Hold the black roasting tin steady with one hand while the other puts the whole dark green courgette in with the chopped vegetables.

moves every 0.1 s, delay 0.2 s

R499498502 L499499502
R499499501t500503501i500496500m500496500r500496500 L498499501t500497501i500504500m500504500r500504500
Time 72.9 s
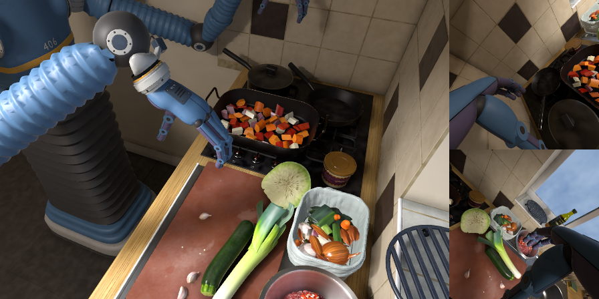C546 R484614365500600500593500463116t515473639i523611642m506611642r489611637e357615337 L546615522500600500407500537116t515527639i523389642m506389642r489389637e475663577

R500500501t500506502i500493500m500493500r500493500 L497499501t500494502i500507500m500507500r500507500e500499506
R501502500t500509502i500490500m500490500r500490500 L495499500499500499500t500491502i500510500m500510500r500510500e500499511
R502505500499501499500t500510501i500490500m500490500r500490500 L494500499499500498500t500490501i500510500m500511500r500510500e499501513
R503508498499502499500t500509503i500490500m500489500r500489500 L492502497499500498500t500491503i500511500m500511500r500511500e498504511
R504511497t500509501i500490500m500489500r500489500 L490502496499500498500t500491501i500511500m500511500r500511500e497504510
R505514496500502499500t500511500i500489500m500489500r500489500 L488503497499500497500t500489500i500511500m500510500r500511500e496504515
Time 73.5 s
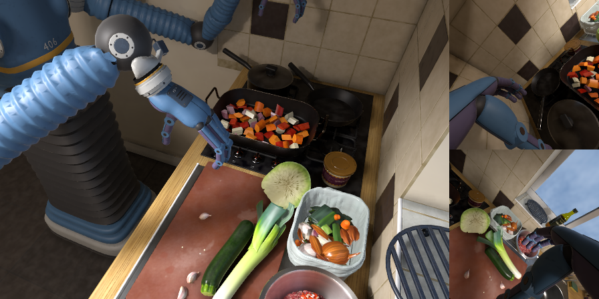C546 R485616364500600499593499462099t515485641i523598642m506599642r490599637e357617337 L544616521502600499407502537099t515515641i523402642m506402642r490401637e475663582

R505515500499502498500t500512500i500489500m500489500r500490500 L486503501498499496500t500488500i500510500m500510500r500510500e496503522
R498492508499500500500t500505500i500489500m500490500r500490500 L498498506499500500500t499496499i500510500m500510500r500510500
Rt500503500i500495500m500495500r500495500 L498499506i500505500m500506500r500505500
R497489506500499500500t500504498i500495500m500495500r500495500 Lt500495498i500505500m500505500r500505500
Rt500506499m500497500 Lt500493501i500504500m500504500r500504500
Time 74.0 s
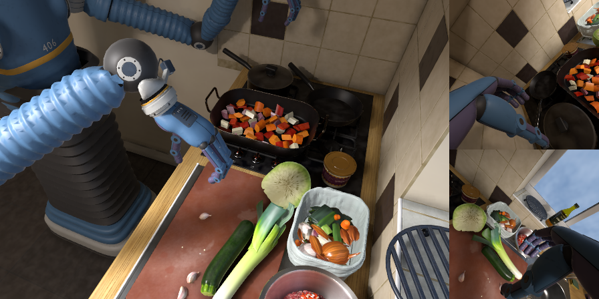C546 R486620362501600499592499461071t515495645i523581642m506581642r490582637e357617337 L541617517504600499408504538071t515504643i523419642m506418642r490418637e474664584

Ri500498500
Rt500504501 L499498503500500500500t500495501
R498496502t500501500i500499500 L499498502t500497501i500502500m500501500e500503486
Rt500503501i500497500m500499500 Lt500496501i500503500m500502500e499505481
Le499506480
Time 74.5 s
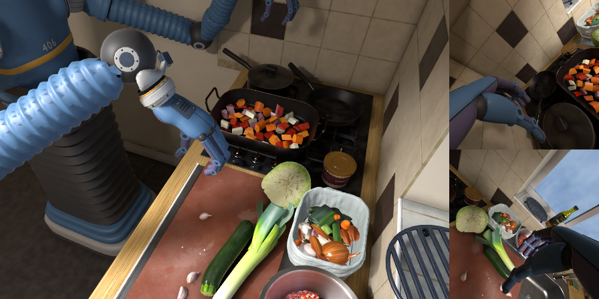C546 R486620362501600499592499461061t515502643i523578642m506578642r490579637e357617337 L541617517504600499408504538058t515496643i523423642m506423642r490422637e474664583

R498501495 L499499495t500498500
R498501494t500502500 L498499494t500498500
Lt500498500
Lt500498501
R499497505t500499499i500503500m500501500 L499498503t500502499i500498500m500498500
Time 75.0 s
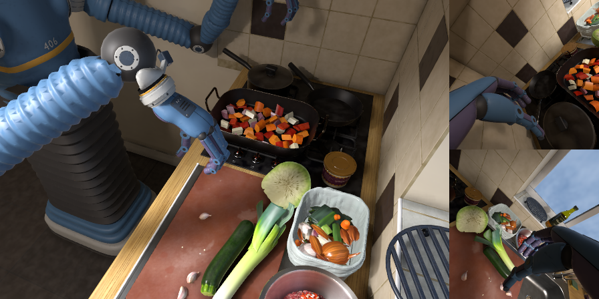C546 R486620362501600499592499461056t515505644i523575642m506577642r490579637e356618336 L541617516504600498408504538052t515492644i523426642m506425642r490422637e474665578

R501498506 L499498504
L496496499500499498500i500498500m500499500e500499502
R500498502 L492493492501498496500e501496505
L487490484501497494500t500501500e503493507
L483489479500496492500e503491509
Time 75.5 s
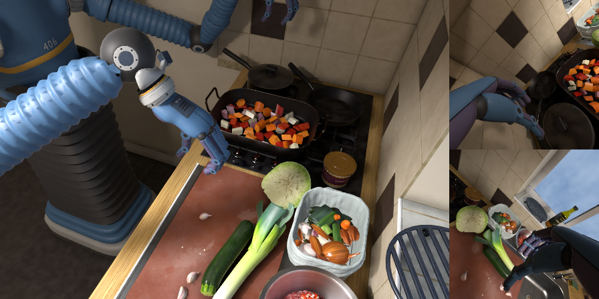C546 R486620363501600499592499461058t515505643i523578642m506578642r490579637e356618337 L540616516506600499407506537054t515493644i523424642m506423642r490422637e474664579

L479489474500495490500e504489511
L475491471500496489500e504486513
L501500503500500500500
L500501500500500500500
hold
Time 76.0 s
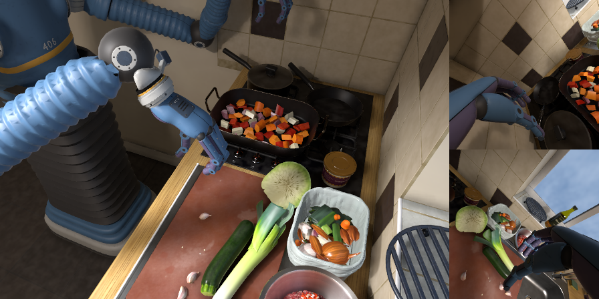C546 R486619362501600499592499461058t515505643i523578642m506578642r490579637e356618337 L535612508515599500407514533055t515494644i523424642m506424642r490422637e475661582

hold
hold
L499498502
L499498502e498507490
Le496513478
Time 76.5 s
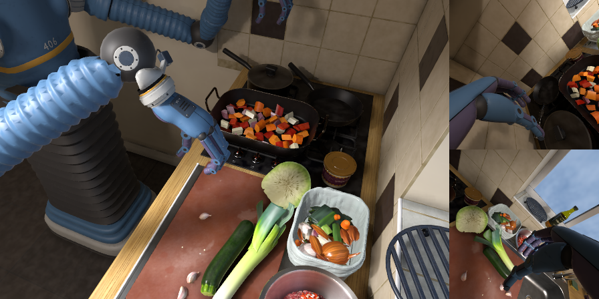C546 R486619362501600499592499461058t515505643i523578642m506578642r490579637e356618337 L536613508515599500407514533055t515494644i523424642m506424642r490422637e475662581

Le495515471
Le494514470
L499499501e495511476
hold
hold
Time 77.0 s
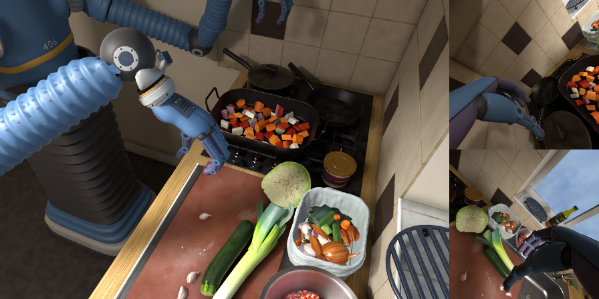C546 R486619362501600499592499461058t515505643i523578642m506578642r490579637e356618337 L536613508514599500407514533055t515494644i523424642m506424642r490422637e473668569

hold
L500498502
hold
L498499500499500499500
L492501494498501496500
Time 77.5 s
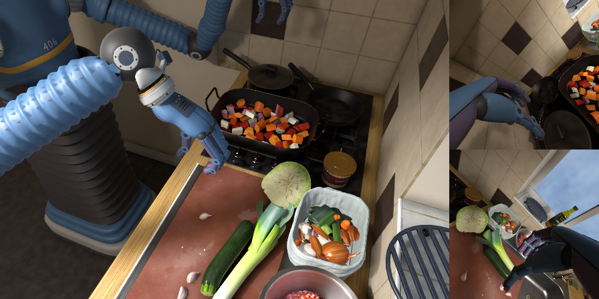C546 R486619362501600499592499461058t515505643i523578642m506578642r490579637e356618337 L536613508515599500407514533055t515494644i523424642m506424642r490422637e473668568

L486503486496502493500
L482504481495502491500
L481505480495502490500
L483505481495502490500
L486505483495502491500
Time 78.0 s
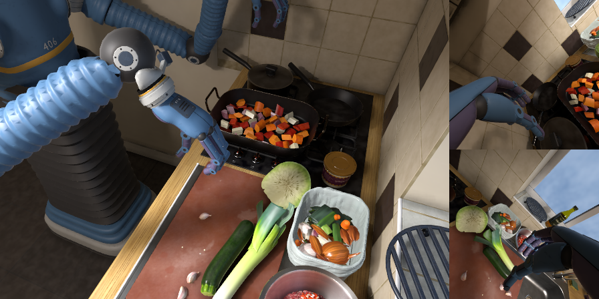C546 R486619362501600499592499461058t515505643i523578642m506578642r490579637e356618337 L531614502523597495409523534055t515494644i523424642m506424642r490422637e470674567

L492502490
L497500497498501498500
L499498501
hold
hold
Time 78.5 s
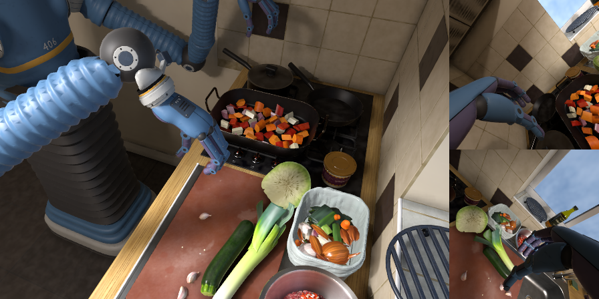C546 R486619362501600499592499461058t515505643i523578642m506578642r490579637e356618337 L527616494535593488414537534055t515494644i523424642m506424642r490422637e465681566

hold
L499498502
L499497503
hold
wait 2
R500499502 L499500500
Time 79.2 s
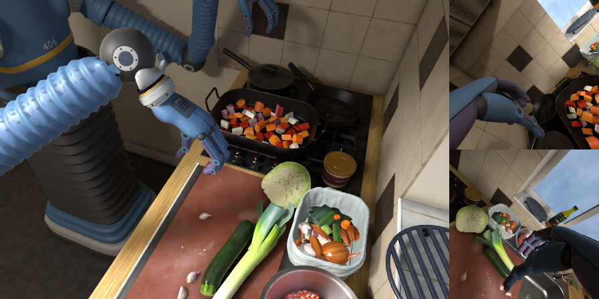C546 R486619362501600499592499461058t515505643i523578642m506578642r490579637e356618337 L526616495535593488414537535055t515494644i523424642m506424642r490422637e466681566

R500501501 L498500499
R501505500500501499500 L496501498
R503508499 L493503497500500499500
R504510500499501499500 L490505495499500499500
R504511500499502499500 L488506494499500499500
R503514498499502499500 L487507492499500498500
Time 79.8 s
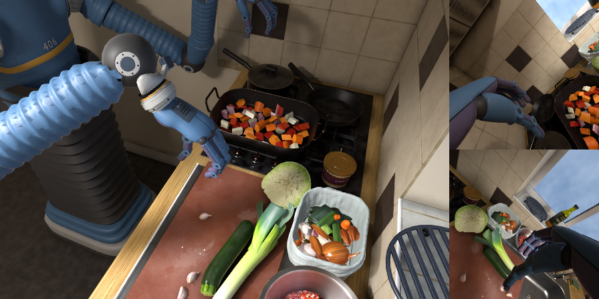C546 R487623362502600499592498460058t515505643i523578642m506578642r490579637e356619337 L525618493536593488414538535055t515494644i523424642m506424642r490422637e464683565

R504517496499502499500 L486508490499500498500
R505519495499502498500 L484509489499500498500
R506519494499503498500 L483510489499500498500
R507520494499503498500 L482512489498500498500
R508520496499503498500 L481512489498500498500
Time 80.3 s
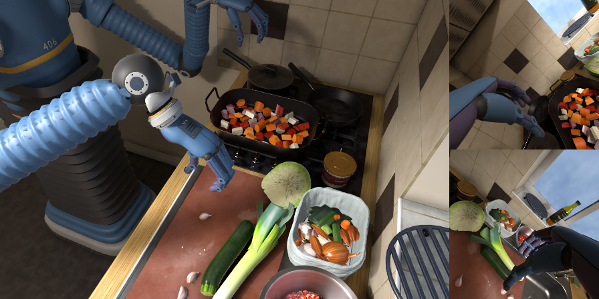C546 R490632359504600497590495457058t515505643i523578642m506578642r490579637e355624336 L518623487539591486415541534055t515494644i523424642m506424642r490422637e460689563

R507521496499503498500 L480513489499501498500
R506522495499503498500 L479513489499501498500
R506523494499503498500 L479515491498500498500
R508523494499503498500 L479514492498500498500
R509523495499503499500 L479514493499500498500
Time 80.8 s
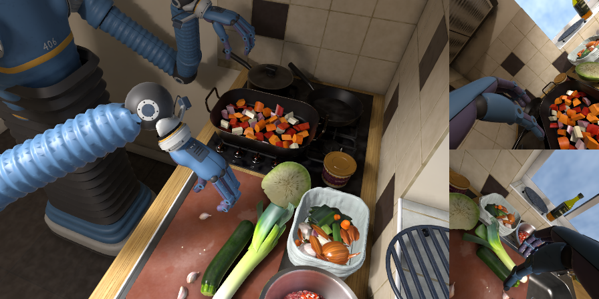C546 R494644355507600496587492452058t515505643i523578642m506578642r490579637e355629337 L508630481542589483417545533055t515494644i523424642m506424642r490422637e454697562

R509522495499503498500 L480513493499500498500
R508522495499502498500 L482514494
R507522494498502498500 L484514495
R507519495498503499500 L484513497
R506517496499503499500 L484510499
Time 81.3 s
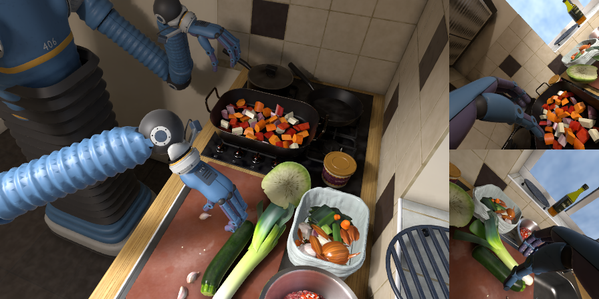C546 R499657351509599494585489448058t515505643i523578642m506578642r490579637e356634338 L498638476545588482419548532055t515494644i523424642m506424642r490422637e447705562

R505515497499502498500 L486509501
R503514497 L487509501
R503511498499501499500 L489507502
R503508498499502499500 L491506502
R502505500 L494504502
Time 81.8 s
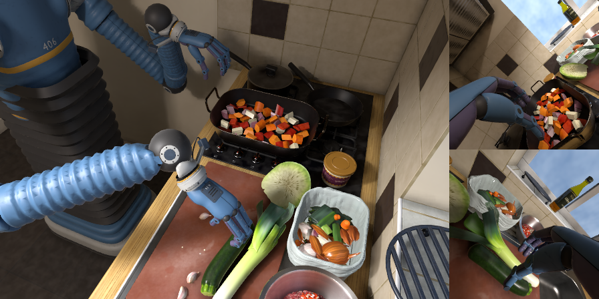C546 R502666349511599492582486445058t515505643i523578642m506578642r490579637e357637339 L491644475545587482419548532055t515494644i523424642m506424642r490422637e443709563

R501502501 L495502502
R500500501
hold
hold
hold
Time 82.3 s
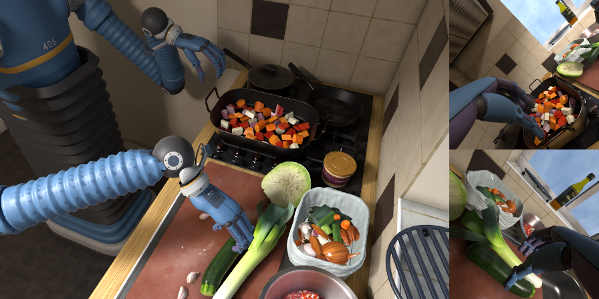C546 R503670348512599491581485444058t515505643i523578642m506578642r490579637e357639339 L488646476545588482419548532055t515494644i523424642m506424642r490422637e441711564

hold
hold
R499496502
R499495503
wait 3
R499499501 L499500502t500496500i500504500m500504500r500504500
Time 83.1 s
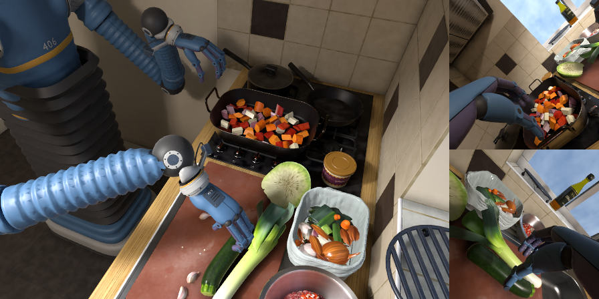C546 R503669348512599491581485444058t515505643i523578642m506578642r490579637e357638339 L488646476545588482419548532055t515494644i523424642m506424642r490422637e441711564

R500500502 L499501502t500495500i500505500m500505500r500505500
R500502502 L499503502t500495500i500505500m500505500r500505500
R500504502500500499500 L499504501t500499500i500501500m500501500r500505500
R499506501499500499500 L499506501t500494501i500504500m500502500r500503500
R499507502499500499500 L498508502t500499500i500501500r500501500
R500508502499500498500 L497509502t500496501i500502500r500501500e494506509
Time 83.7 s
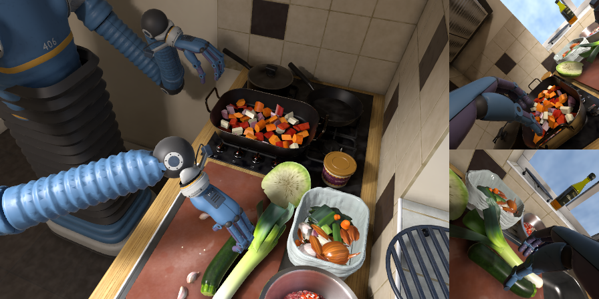C546 R503671348512599491581485444058t515505643i523578642m506578642r490579637e357640339 L488648476545588482419548532044t515488644i523429642m506429642r490429637e439712565

R501509502 L497509502t500501500m500501500
R501511501499500499500 L498510502
R501512501499500499500 L499511502
R500513501499500498500 L499511502r500499500
R499512501 L499511502
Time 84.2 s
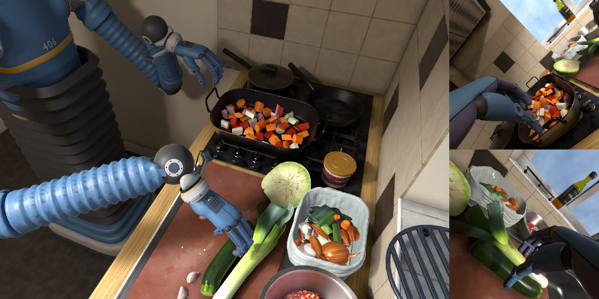C546 R504676348514598489581482444058t515505643i523578642m506578642r490579637e356642340 L487653476545588482419548532039t515485645i523431642m506431642r490431637e437715569

R499512501 L499511502
R500511502 L500510501
R499510503 L501509501
R498509503 L501508501
R497507503 L500507501
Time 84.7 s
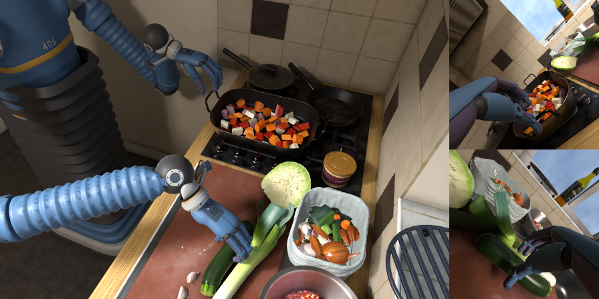C546 R504685348516598489581480444058t515505643i523578642m506578642r490579637e355645340 L487660476545588482419548532040t515485645i523431642m506431642r490430637e432719573

R498505503 L500505501
R498503503 L500503501
R498502503i500499500 L499501501
hold
hold
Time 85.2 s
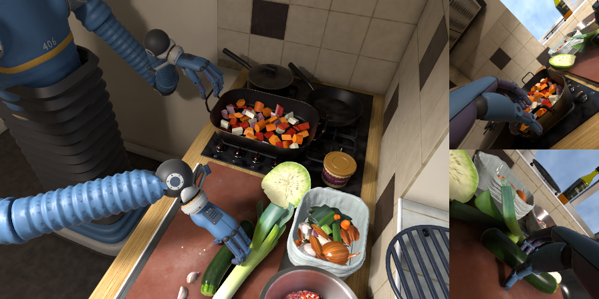C546 R503688349516598488581480444058t515505643i523579642m506578642r490579637e354647340 L488664476545588482419548532040t515485645i523431642m506431642r490430637e430720574

Li500502500m500502500r500502500
Lt500497500i500505500m500505500r500505500
Rm500499500 Li500505500r500505500
Lt500496500i500505500m500505500r500505500
Lt500496500i500505500m500505500r500505500
Lt500496500i500505500m500505500r500505500
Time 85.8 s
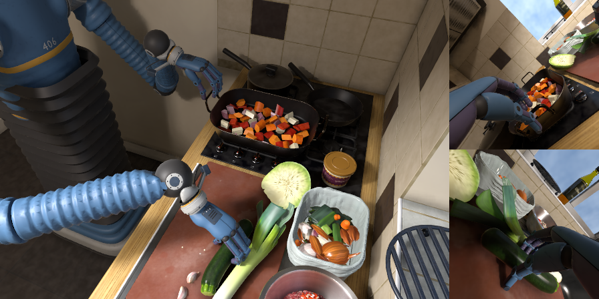C546 R503689349516598488580480444058t515505643i523578642m506578642r490579637e354647340 L487664476545588482419548532031t515483645i523437642m506436642r490435637e430720574

Lt500496500i500505500m500505500r500505500
Lt500496500i500505500m500505500r500505500
Lt500496500i500505500m500505500r500505500
Lt500496500i500505500m500505500r500505500
Rm501500501 Lt500496499i500505500m500505500r500505500
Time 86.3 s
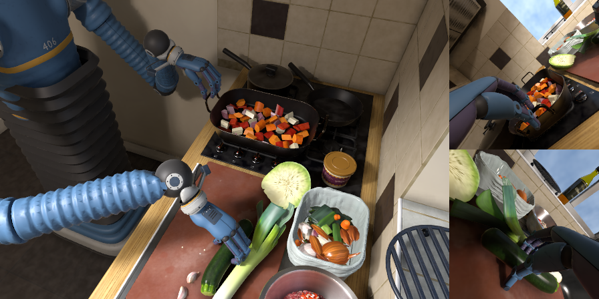C546 R503689349516598488581480444058t515505643i523578642m506578642r490579637e354647340 L487664476545588482419548532018t515477645i523444642m506443642r490443637e430720574

Li500505500m500505500r500505500
Lt500496500i500501500m500501500r500505500
Lt499495499i500500499r500500499
Lt499495499m500499499r500499499
Lt500498500i499504499m500502499r500502499
Rm499500500 Lt501492500i498509497m500505498r500502499
